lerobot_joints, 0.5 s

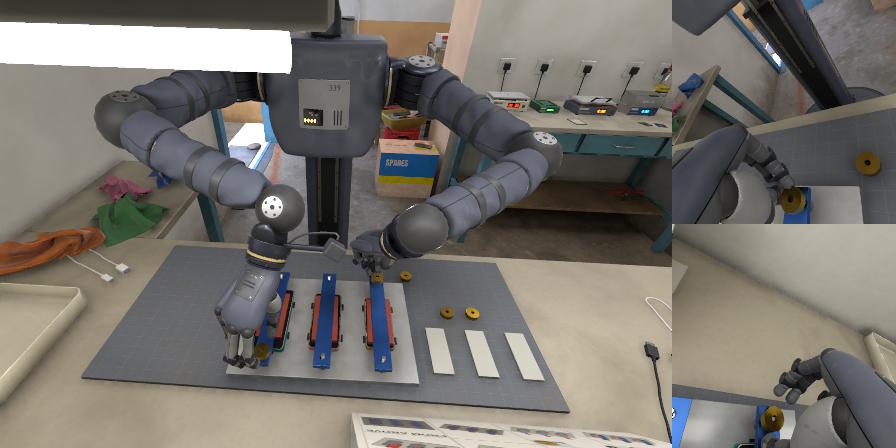R joints 90 18 -105 87 53 -80 101, 617 -65 77, 1 0 -100, 91 -41 1, 39, tips 15 20 124, 24 73 125, 6 74 125, -10 40 66, -22 39 59. L joints 75 37 -86 91 116 -91 -98, 433 131 66, -1 -1 -100, 87 49 -2, 0, tips 4 -54 116, 17 -56 125, 5 -57 126, -10 -43 56, -22 -42 51. Torso joints 655. Base. Camera 900 57 533, -80 -2 -60, -4 100 2
{"right_j1.pos": 89.7, "right_j2.pos": 18.0, "right_j3.pos": -104.7, "right_j4.pos": 87.0, "right_j5.pos": 52.6, "right_j6.pos": -79.9, "right_j7.pos": 101.4, "right_grip.pos": 40, "right_thumb_x.pos": 14.7, "right_thumb_y.pos": 19.7, "right_thumb_z.pos": 124.0, "right_index_x.pos": 23.9, "right_index_y.pos": 73.1, "right_index_z.pos": 125.4, "right_middle_x.pos": 5.8, "right_middle_y.pos": 73.6, "right_middle_z.pos": 124.8, "right_ring_x.pos": -9.8, "right_ring_y.pos": 40.1, "right_ring_z.pos": 65.9, "right_little_x.pos": -21.6, "right_little_y.pos": 39.2, "right_little_z.pos": 59.4, "left_j1.pos": 75.3, "left_j2.pos": 37.2, "left_j3.pos": -85.8, "left_j4.pos": 90.6, "left_j5.pos": 116.0, "left_j6.pos": -90.6, "left_j7.pos": -98.4, "left_grip.pos": 0, "left_thumb_x.pos": 4.3, "left_thumb_y.pos": -53.6, "left_thumb_z.pos": 116.4, "left_index_x.pos": 17.3, "left_index_y.pos": -55.8, "left_index_z.pos": 125.0, "left_middle_x.pos": 4.6, "left_middle_y.pos": -57.3, "left_middle_z.pos": 125.6, "left_ring_x.pos": -9.8, "left_ring_y.pos": -43.5, "left_ring_z.pos": 55.6, "left_little_x.pos": -22.0, "left_little_y.pos": -41.7, "left_little_z.pos": 50.9, "t1.pos": 655.0, "forward.pos": 0.0, "left.pos": 0.0, "turn_left.pos": 0.0}

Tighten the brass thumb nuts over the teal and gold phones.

{"right_j1.pos": 89.6, "right_j2.pos": 17.5, "right_j3.pos": -104.7, "right_j4.pos": 86.3, "right_j5.pos": 52.7, "right_j6.pos": -79.9, "right_j7.pos": 101.2, "right_grip.pos": 41, "right_thumb_x.pos": 14.8, "right_thumb_y.pos": 19.3, "right_thumb_z.pos": 124.1, "right_index_x.pos": 24.7, "right_index_y.pos": 73.1, "right_index_z.pos": 125.6, "right_middle_x.pos": 5.6, "right_middle_y.pos": 73.5, "right_middle_z.pos": 124.7, "right_ring_x.pos": -9.8, "right_ring_y.pos": 40.1, "right_ring_z.pos": 65.8, "right_little_x.pos": -21.4, "right_little_y.pos": 39.2, "right_little_z.pos": 59.4, "left_j1.pos": 74.0, "left_j2.pos": 41.8, "left_j3.pos": -84.8, "left_j4.pos": 93.6, "left_j5.pos": 115.3, "left_j6.pos": -82.4, "left_j7.pos": -88.2, "left_grip.pos": 39, "left_thumb_x.pos": 11.7, "left_thumb_y.pos": -16.3, "left_thumb_z.pos": 124.0, "left_index_x.pos": 23.2, "left_index_y.pos": -72.4, "left_index_z.pos": 124.6, "left_middle_x.pos": 5.8, "left_middle_y.pos": -72.9, "left_middle_z.pos": 124.7, "left_ring_x.pos": -9.7, "left_ring_y.pos": -40.1, "left_ring_z.pos": 62.9, "left_little_x.pos": -21.2, "left_little_y.pos": -39.2, "left_little_z.pos": 56.4, "t1.pos": 655.4, "forward.pos": 0.1, "left.pos": 0.0, "turn_left.pos": -0.1}
